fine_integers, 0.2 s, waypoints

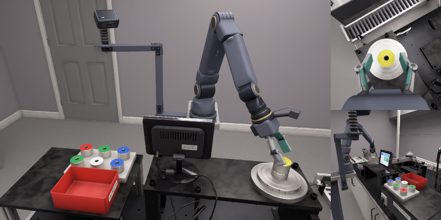R 498 249 113, 28 54 -80, 89 -46 0, 69. Camera 1149 -33 565, -89 -13 -43, -14 99 -1
49791,24880,11310,-23079,-14011,-7737,6950

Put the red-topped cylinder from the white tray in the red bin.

47961,21830,14005,-23406,-13609,-7840,6950
